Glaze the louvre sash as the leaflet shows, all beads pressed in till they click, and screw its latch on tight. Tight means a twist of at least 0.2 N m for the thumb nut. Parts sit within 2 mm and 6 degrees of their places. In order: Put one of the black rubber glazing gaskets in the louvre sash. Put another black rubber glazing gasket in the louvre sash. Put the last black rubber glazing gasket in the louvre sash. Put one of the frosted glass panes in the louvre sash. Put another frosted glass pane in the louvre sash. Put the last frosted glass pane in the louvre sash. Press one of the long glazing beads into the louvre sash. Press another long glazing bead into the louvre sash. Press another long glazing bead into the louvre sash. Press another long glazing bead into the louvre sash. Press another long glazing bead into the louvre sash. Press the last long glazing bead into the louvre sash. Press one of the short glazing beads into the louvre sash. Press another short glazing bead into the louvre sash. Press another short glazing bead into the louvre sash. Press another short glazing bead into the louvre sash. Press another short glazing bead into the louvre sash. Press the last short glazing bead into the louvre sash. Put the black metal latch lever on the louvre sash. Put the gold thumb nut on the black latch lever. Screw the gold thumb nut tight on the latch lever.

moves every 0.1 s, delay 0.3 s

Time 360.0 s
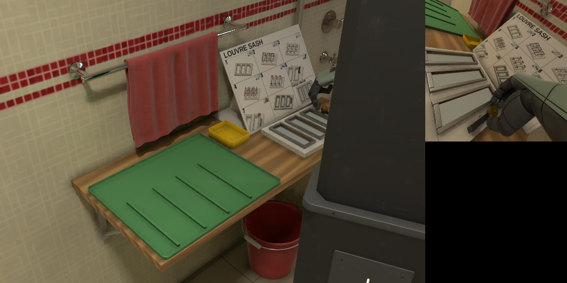C534 R603700606499600500405499531030t519531648i531581650m508581649r487549579e613629519

Rt500498500i500496500
Ri500496500m500501500
R500500500500507499500t500501500i499500500m501500500
R501500500500516499500t501506499i499499499m500498499r500500499
R501500500500520500500t501510498i499497499m500496499r500500496
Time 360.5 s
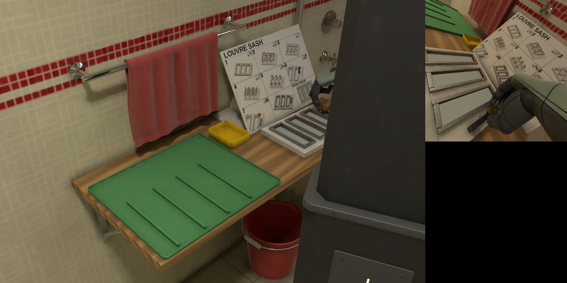C534 R603700606499600500405499531022t519535649i531574650m508576650r487549579e613629519

R500499500500522501500t501510498i499495499m500496499
R500500500500526500500m500496499r500500496
R500501500500531499500i499495498r500500497
R500501500501534500500m500495498r500500497
R500501500501534500500r500501497
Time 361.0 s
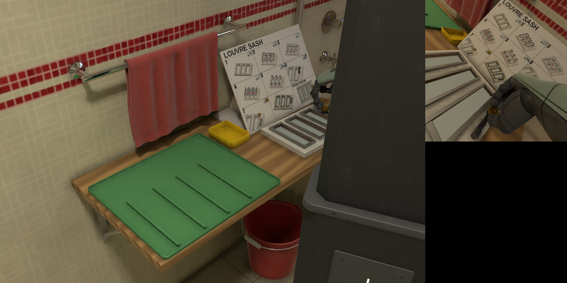C534 R603700606499600500418500557018t519537648i531574650m508575649r487549576e610641509

R500501500500533499500t503508498r500501497
R500502500500532499500t504506499i500497500m499496499r500501497
R500502500500532500500t503503499i500499500m499498500r500501498
R500503500500526500500r500501500
R500503500500513499500t502502500i499498500m500498500r500500502
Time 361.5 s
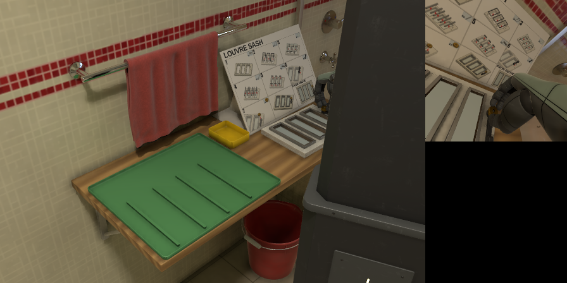C534 R603700606499600500460499592017t517538648i531572649m509574649r487549572e603654495

hold
Rt501503500i500499500
Rt501505499i500498499m500498499
Rt501504499i500499499m500499499
Rt501499500i500503500m500503500r500499503
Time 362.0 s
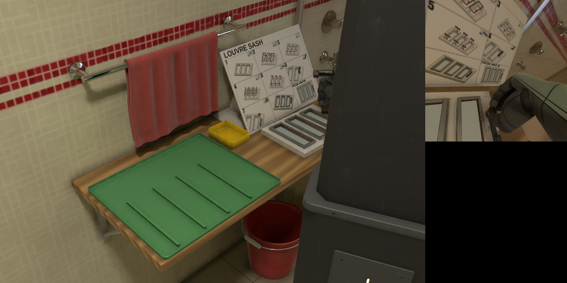C534 R603699606499600501501499600013t519540648i530571649m508572649r487550571e598658491

Rt501493501i500509501m500507501r500499506
Rt501491501i500510501m500509501r500499507
Rt500491501i500508501r500499505
hold
R500500500t500499500i500501500
hold
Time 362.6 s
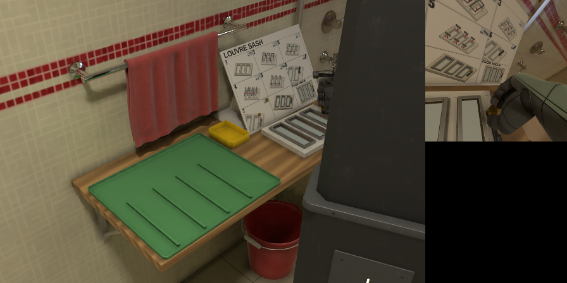C534 R603700606500600501501499600028t520533649i531580650m508580650r487549578e598658491

R500500500500494500500
R500500500500481500500
R500500500500472500500
R501500500500469500500
R501500501500467500500
R501500501500466501500
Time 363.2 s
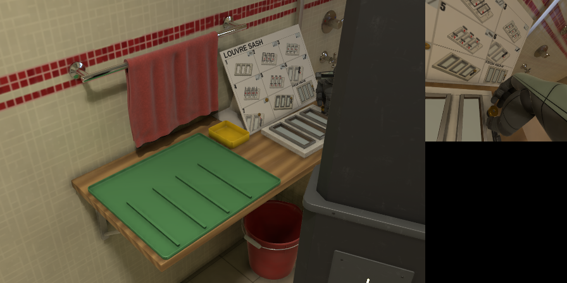C534 R603700606500600501488499599032t519531649i531582650m508582650r487548579e600657492

R501499500499467501500
R501499500499470500500
R501499500500472500500
R500499500500473501500
R500499500500483501500
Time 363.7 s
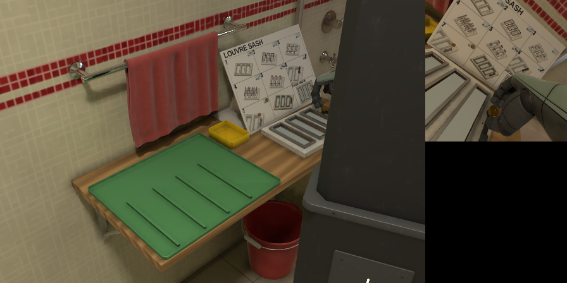C534 R603701606500600501437500578032t519531649i531582650m508582650r487548579e607648503

R500499500500494500500
hold
hold
R500501499
R501503499499501501500
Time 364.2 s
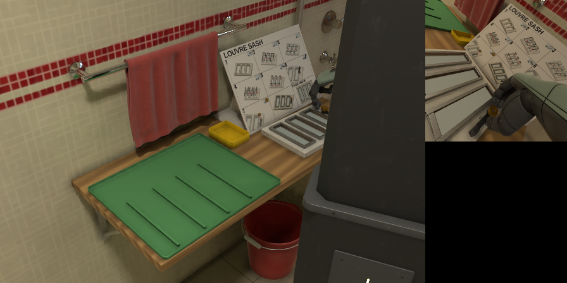C534 R603700606500600500410500544032t519531649i531582650m508582650r487548579e611636514

R500503500
R500502500
hold
hold
R500501500t500504500i500497500m500496500
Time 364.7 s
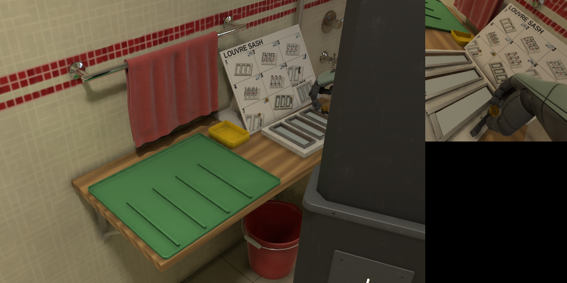C534 R603701606499600500410499544032t519531649i531582650m508582650r487548579e612636514

Rt500505500i500495500m500495500
Rt500505500m500495500
Rt501505500i500494500m500495500
Rt501505500i500494500m500495500
Rt501506500i500494500m500499500
R500501499500503499500t501501499i500493499m500500499
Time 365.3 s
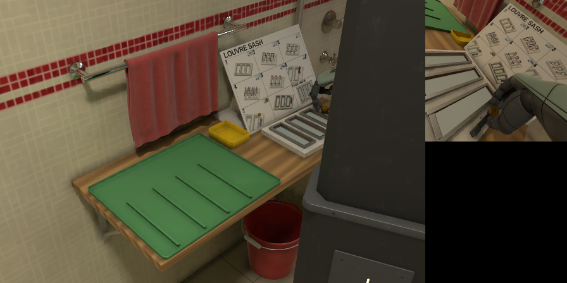C534 R603701606499600500410499544025t518534649i531578650m508577650r487548579e612636514

R500501499500509499500i500493499
R500501499500513500500t502510497i499495498m500494498
R500501499500515500500t503523494i498491497m500489496r500501497
R500501500500515499500t504534489i497487495m499484494r500500496
R500501500501515499500i497486495m499483493
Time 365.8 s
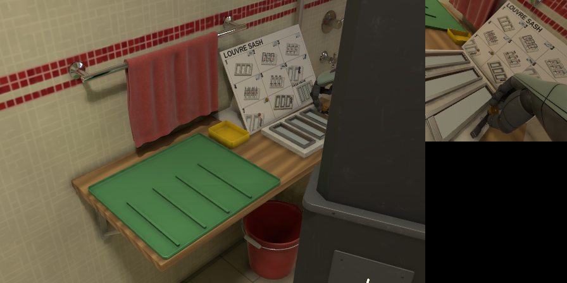C534 R603701606499600500412500548021t518535649i531573651m508576650r487548579e611638512

R500501500501515500500t504528490i497488495m499484493r500500497
R500501501500515500500t505528490i497487495r500500497
R500501502500515500500t507531488i497486495m499481492r500500497
R501501501500515500500t509532487r500501497
R501500501500515500500r500501497
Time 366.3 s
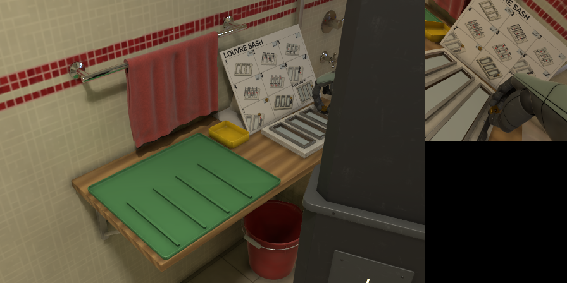C534 R603701605499600500431499572016t516539648i531571650m508576650r487548575e608648503

R501500502500516499500i497486494m500480491r500501497
R501500502501516499500
R501500502501515500500r500501498
R501500501500515500500
R501500501500516499500t510532488i496486495r499502499
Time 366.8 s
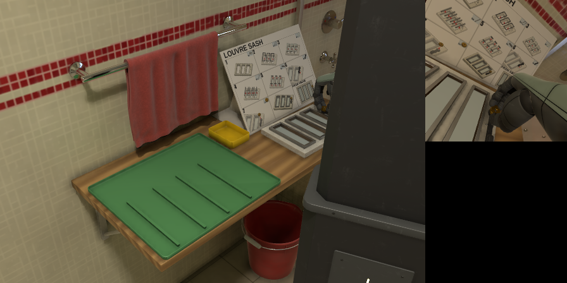C534 R603701605499600500454500589015t516540648i532571650m507576650r487550570e604653497

R501500501500516499500
R502500501500516500500
R502500501500512500500t512532488
R502500501500506499500
hold
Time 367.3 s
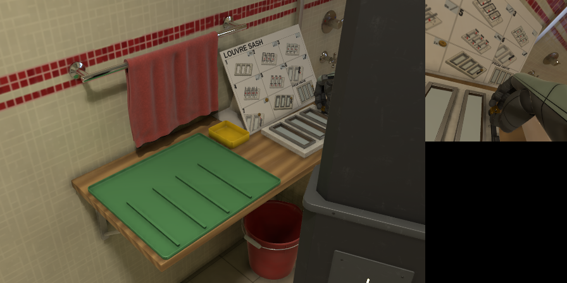C534 R602701605500600500480500598015t515540648i532570649m507576650r486552568e600657492

Rt513533487
R503500501500501500500
Rt507517495i498493498m500490496
Rt499500500i500499500m500499500
R503498501t499500500i500501500m500501500
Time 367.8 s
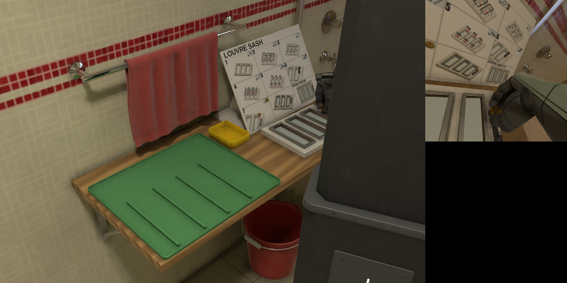C534 R602701605500600500490500600015t515539648i532569649m508576650r486552568e599657492

R503497501t499500500
R502497501500493500500t500500499i499500499m500500499
R501497500500480500500t500500499i499500499m500501500
R501498500500471500500t501496499i499503499m500505500r500500501
R501499500500467500500t503493500i499507499m500506500r500498505
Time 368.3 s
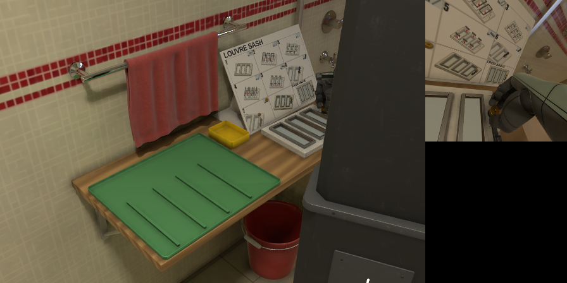C534 R603701605500600500491500600019t515537649i533572650m508577651r486552568e599657492

R501500500500465500500t504495501i499508500m500504500r500499506
R501499500500466501500t503498501m500500499r500499506
R500499500500469501500i499501501m500498500r501499506
R500499500500472501500t501501500r501498505
R500499500500473500500
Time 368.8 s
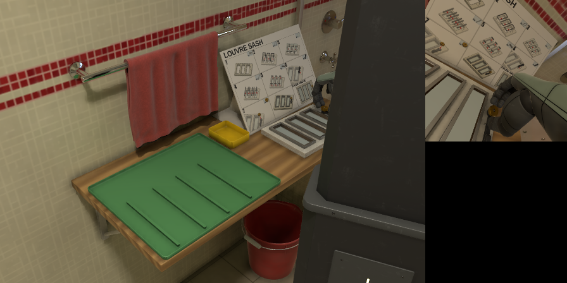C534 R603700605501600500443500582032t517531648i531580649m508583650r486550572e606651500

R500500500500481500500i500499500r500499502
R500503500
hold
R500501499
hold
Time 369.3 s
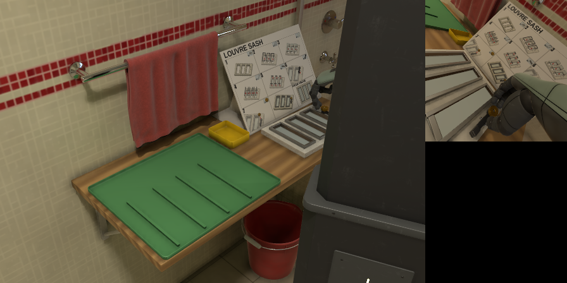C534 R603700606500600501411500545031t519531649i530581650m508581650r487548579e611637513

R500501500
Rt500501500i500499500m501498500
Rt500505500i500496500m501495500
Rt500505500i500495500m500494500
Rt500505500i500494500m500494500
Rt501500500i500493500m500497500
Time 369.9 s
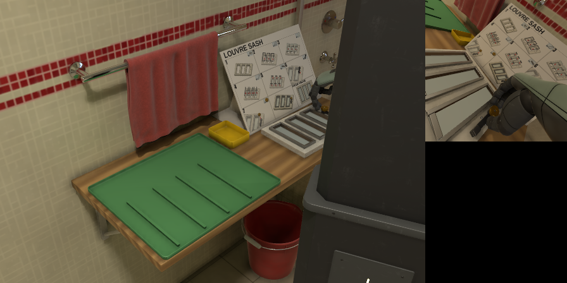C534 R603701605500600500410499544029t519532649i531580650m508580650r487548580e611636513

R500501500500504500500i500493500m500499499
R500501500500510500500i500493500
R501501499500514500500t500503499i500497499m500497499
R501501500500515500500t501516496i498493497m499491497r500500498
R501501500500515499500t502527491i497488495m499485494r500500496
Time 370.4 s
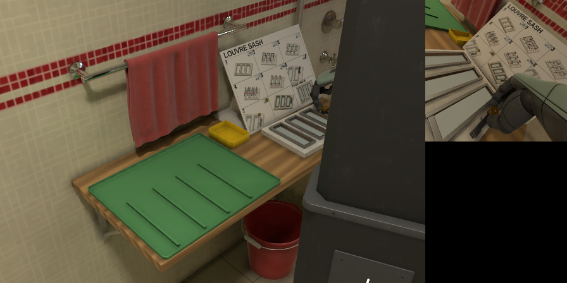C534 R603701606499600500411499546022t520534649i531573651m508576651r487548580e611637513

R501501501500516499500t504532488i497484494m499481492
R501500501500516500500r500500496
R502500501500515500500r500500497
R502500501500515499500i497487494m498481491r500500497
R502500502500516499500r500501497
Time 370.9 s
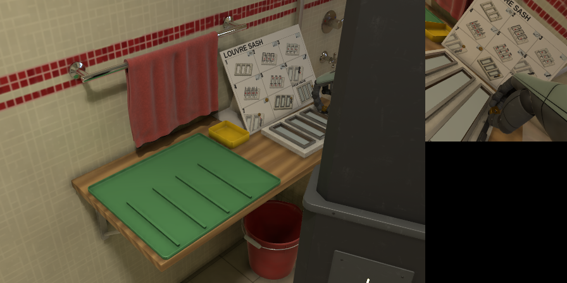C534 R603701605499600500430499571016t518538648i531569650m509575650r487548576e608646505

R502500502501516500500
R502500502501516500500t510530488i497488495m500480491r500501497
R503500502500516499500
R503499502500516499500t513530489r500501497
R503500501500516499500
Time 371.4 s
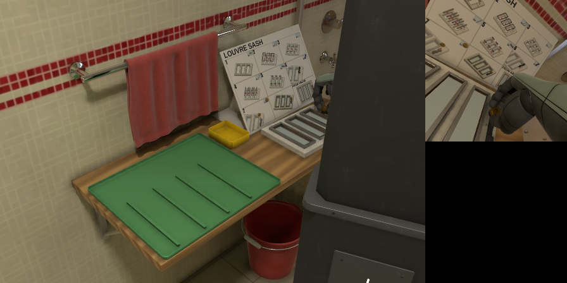C534 R602701605499600500452499588014t513538648i531568649m507576650r487549571e605652498

R503500501500516500500t515531489r500502499
R503500500500516500500
R504500500500516499500
R505500500500512499500t504528489i497490497m497477490
Rt500527489i498490497m497475489
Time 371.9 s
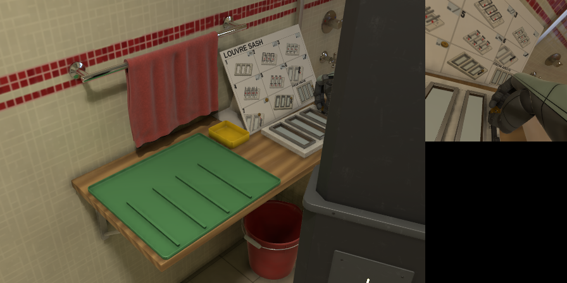C534 R602701605499600500475500597015t519538648i531567648m510576651r487551568e601656493

R506500499500502499500t493518492i498490497m498481492
Ri498486494m498483492
Rt495511496m497484493
Rt494506498i498488495m498488494r500499501
R504500497t491491503i499499498m499498498r500498505
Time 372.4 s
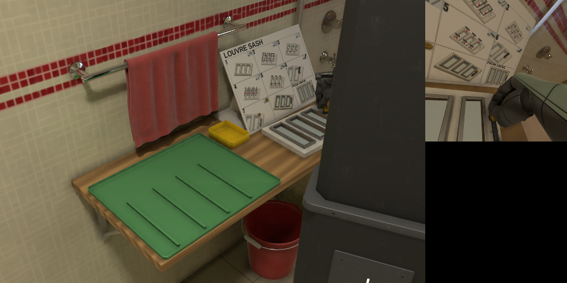C534 R602701606499600501491499600000t531558642i530567650m510571650r487552568e599657492

R504499497t489477506i500510500m500508500r500497509
R504497497t489474506i500511500m500510500r500500508
R504497497500491500500t487472506m499510500r500499507
R504501498500477500500t487477504m500504500
R502501501500469500500
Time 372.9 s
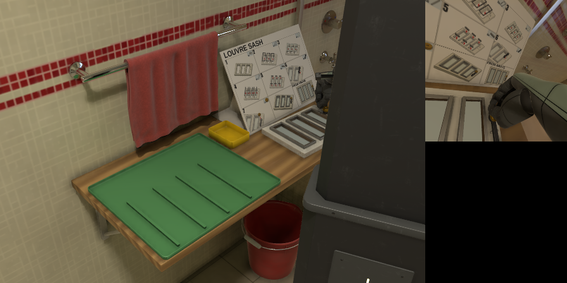C534 R602700606500600501491499600004t530552644i530574650m509575649r487549575e599657492

R501499501500467500500t500501500
R500498500500466500500t503506499
R500498500500466500500
R500499501500469501500
R500499501499472501500
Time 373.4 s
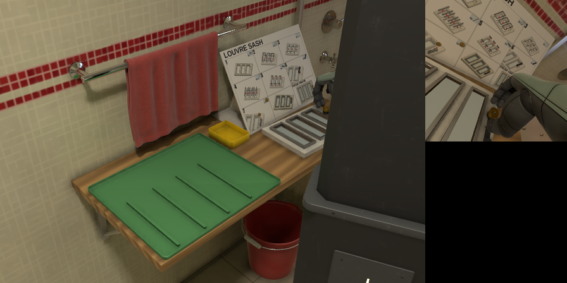C534 R603700605500600500446500584035t517527649i530580650m509581649r487548580e604653497

R500500500499475500500t500501500
R500501500500484500500
R499503500
R499503500t499502500
hold
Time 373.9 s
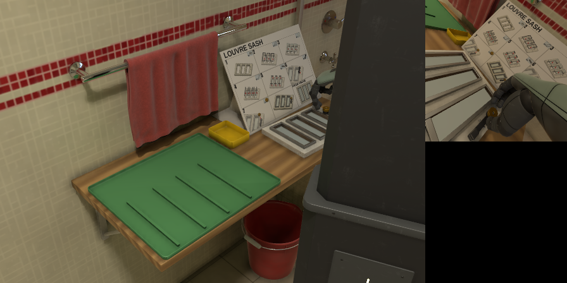C534 R603700605500600500411500546032t520530648i530580650m509581649r487548580e611638512

Rt500503500
hold
Rt500502500i500499500m500499500
Rt500501500i500496500m500496500
Ri500495500m500496500
Ri500495500m500496500
Ri500495500m500496501
Ri500494500m500496501
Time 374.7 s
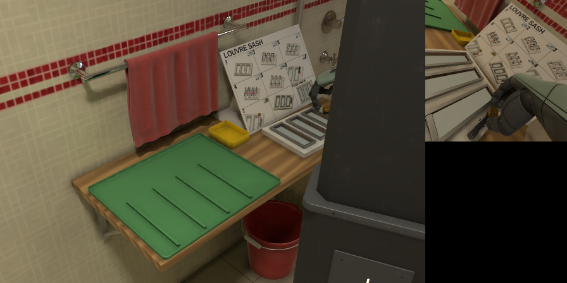C534 R603701605500600500410500544031t519530649i530579650m509580650r487548580e611636513

Ri500494500m500495500
Ri500493499m500494499
Ri500493499m500494499
Ri500494500m500495500
R500501500500501500500t500504499i500499500m499499500
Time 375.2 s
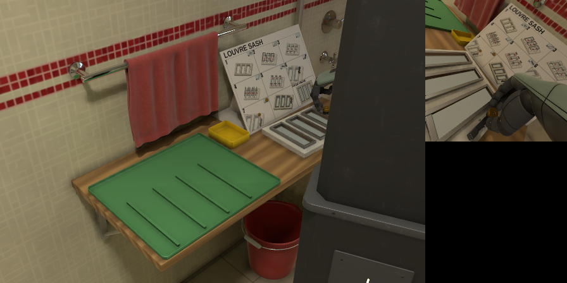C534 R603701606500600500410500544026t519529649i531573651m509574650r487548580e611636514

R501501500500506500500t501516496i499495497m499495497r500500498
R501501499500512500500t503529492i498490495m499490494r500500496
R500501500500515500500t505536488i497485494m499485492
R500500500500515500500m499484492r500500496
R499500500500515500500m499482491r500500497
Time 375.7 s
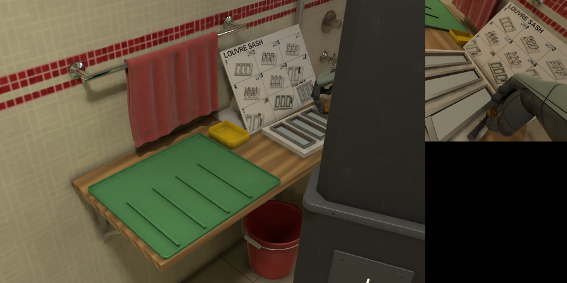C534 R603701606500600500412500548019t519530649i531567650m508569650r487548580e611638512

R499500500500515500500i496486494m498482491r500500497
R500500499500515500500t509534488r500500497
R500501500501515500500
R500500501501515500500t509530490i496489495r500501497
R500500501500515499500t510531490i496488495r500501497
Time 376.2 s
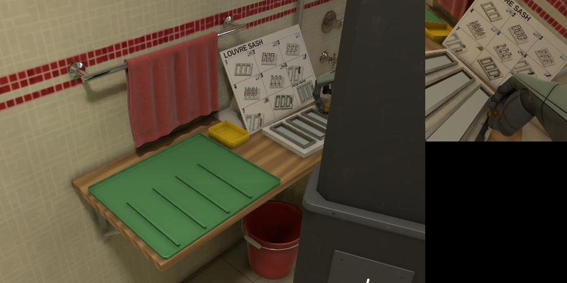C534 R603701605499600500429500570016t515532648i532564649m509570650r487548574e608646504

R500501502500515499500t510533489m500481491
R501500502500516500500r500501498
R501500501500516500500t511533489r500502499
R501500501500516500500t512533489m502480490
R501500501500516500500
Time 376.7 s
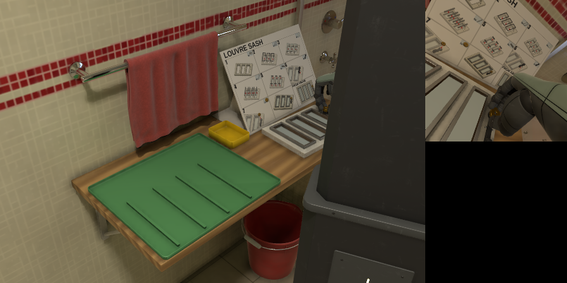C534 R603701605500600500448500586015t515533648i531564649m506570650r487549569e605653498

R500500501500516499500
R499500499500515499500t515533489i497487494m497479489r499501499
R499500499500514500500
R501500499500509500500
R501500499500504500500t506531489m502479489
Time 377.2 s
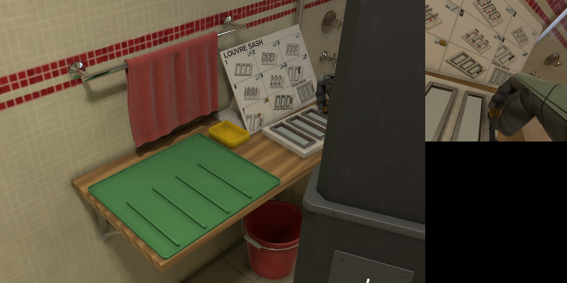C534 R603701606500600500478500598016t513533648i531564649m510571651r487551568e601656493

hold
R500500500
Rt504523493i497491496m501483491
Rt501508498i499497499m501494498
R500499500t500499500i500501500m499500500
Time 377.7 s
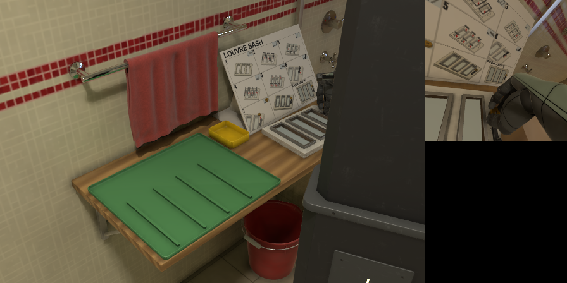C534 R603701605500600501491499600013t521535648i531563649m505570650r486552567e599658491

R500497500m500501500
R501495500i500501500
R501491499t500500499m500500499
R501486499t500498499i500502499m500502499
R500478500t500495500i500509500m501507499r500498503
R500470497499499500500t499494501i500515501m502509500r500499506
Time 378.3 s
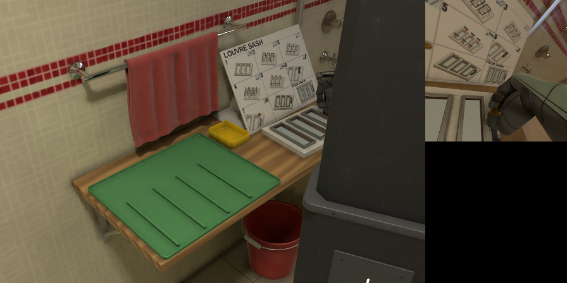C534 R603700605500600501492499600017t521533649i532565649m504573651r486552567e599657492

R503464485499495500500t499497501i499513501m503506500r500499506
R506463471500490500500t499501500i499507501m502503500r500499507
R508466462500488500500r501499505
R509470461499488500500t500502500i500501500m501500500r501498505
R508476467498490500500
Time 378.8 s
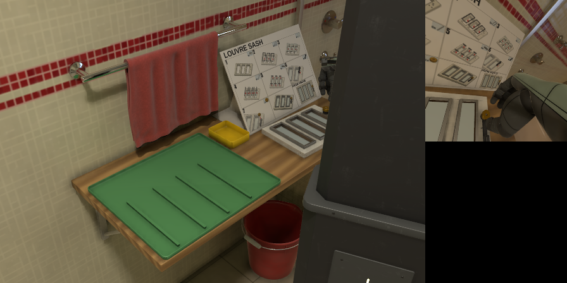C534 R604685601500600501487499599034t520528649i531580649m507581650r486551573e600657492

R506482473498491500500t500501500
R503488481499493501500
R501492488499496501500
R501496493
hold
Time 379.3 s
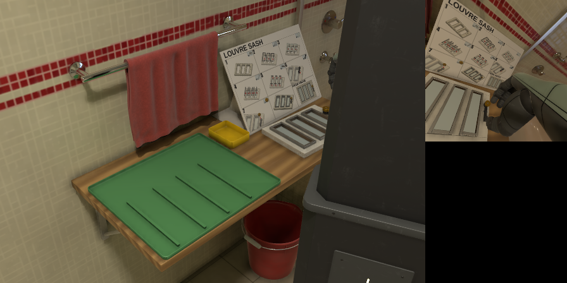C534 R608672584501600501469499595033t520530649i531581650m508582650r487548579e604660486

hold
hold
R499508507500495500500
R498516514500490500500
R497523520500487500500
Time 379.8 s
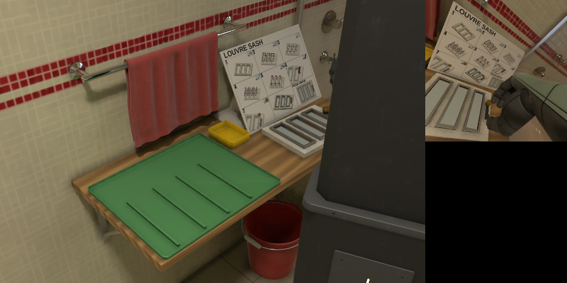C534 R608669581500600501466499594032t520530649i531581650m508581650r487548579e605661485

R496527524500484500500
R496528525500482500500
R496528525501483500500
R496528523501484500500
R496526521501485500500
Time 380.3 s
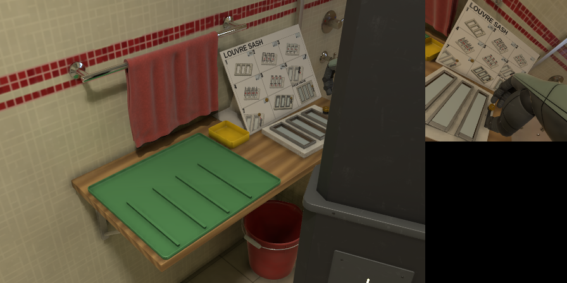C534 R607680590500600499445500584032t520530649i531582650m508581650r487548579e606657491

R497521518501487500500
R497516515501490500500
R498511510501493500500
R499507506501496500500
R500503503501498500500
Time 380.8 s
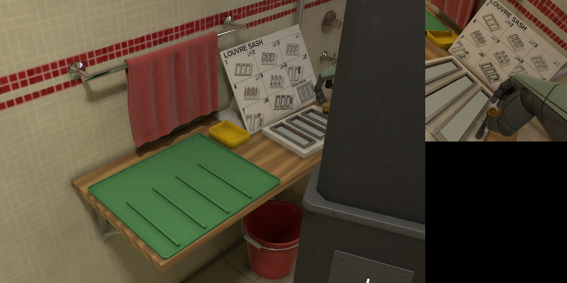C534 R605694602500600499424501565032t520530649i531582650m508581650r487548579e609648503

R500501501
hold
hold
R500505501
R500510501
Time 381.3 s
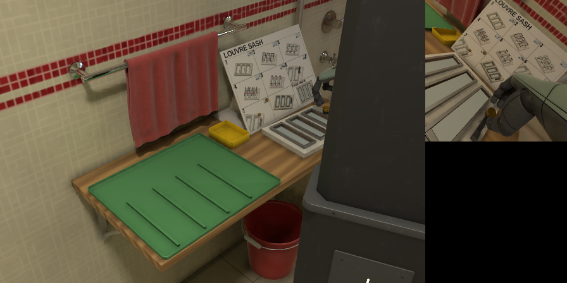C534 R604697604500600500420500561032t520530649i531582650m508581650r487548579e610644507

R500510501
R500507501
R500504500
R500502500
hold
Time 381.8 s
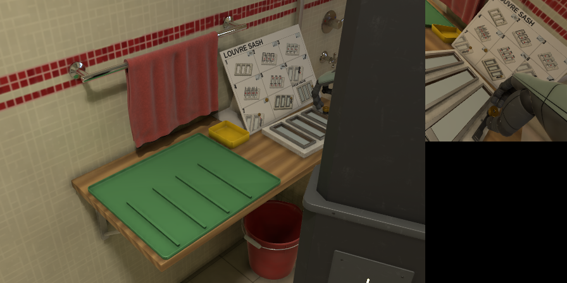C534 R604701605500600500421500561032t520530649i531582650m508581650r487548579e610644507

hold
Rt500503500i500498500m500496500
Rt500504500i500496500m500495500
Rt500504500m500495500
Rt500504500i500495500m500495500
Rt500499500i500495500m500495500
Ri500495500m500499500
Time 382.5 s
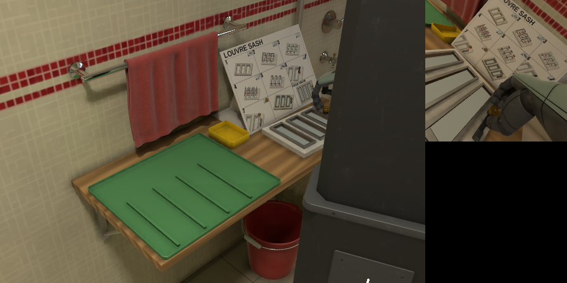C534 R604701605500600500421500561028t520533649i531581650m508578650r487548579e610643507

R500501500500503500500i499494500
R500501500500509500500i499494500
R500501500500513500500i500494500
R501501499500514500500t501512498i499495498m500493498r500500499
R501501500500514500500t502524493i498490495m499488495r500500497
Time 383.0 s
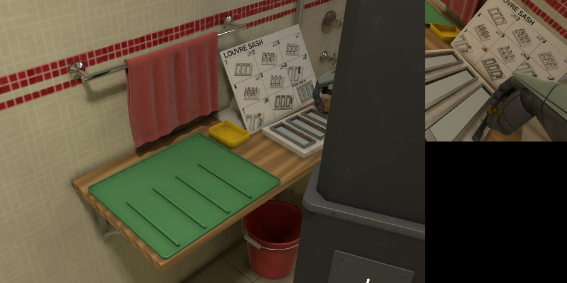C534 R604701605500600500422500562023t520533649i531574650m508575650r487548579e610644507

R501501500500513500500t503532488i497485493m499483492r500500496
R501501501501514500500t504530489r500500496
R501501501501514499500r500500497
R501501501500511499500t506528490r500500497
Rr500500497
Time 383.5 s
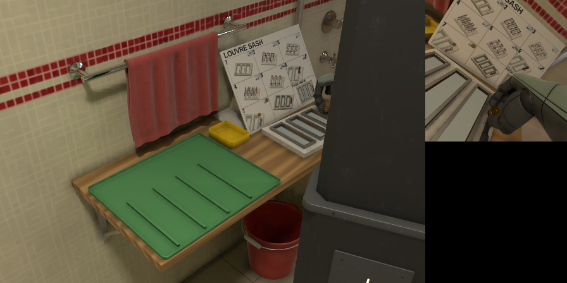C534 R604701605499600500439500579016t518537648i531571649m508574650r487548577e607650500

Rr500501497
Rt508529489r500501497
hold
R501501501500505500500r500501498
R501500501500511500500
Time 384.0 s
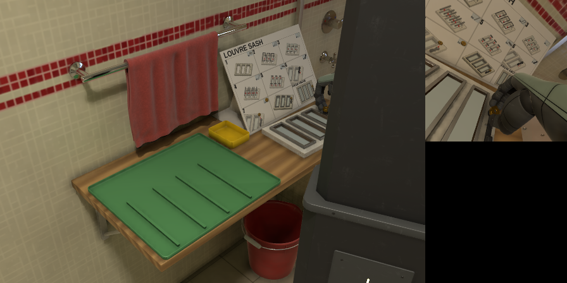C534 R604701605500600500452500587016t516537648i531570649m509574650r487549571e605653497

R501500501501515500500
R501500501501516500500t510529489m498483492r499502499
R501500501500517500500
R502501501500517500500
R501500501500513500500
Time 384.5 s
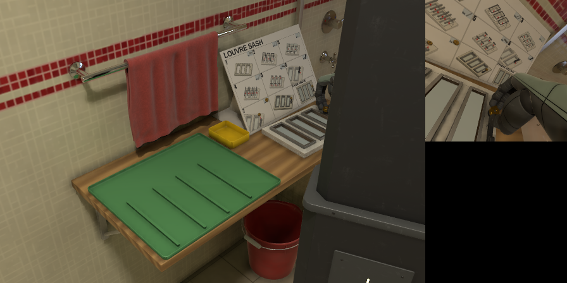C534 R604701605500600500464500593016t515537648i531570649m509574650r487550569e603655495

Rt514529489
R501500501500502499500
hold
hold
Rt508515496i498493498m500492497
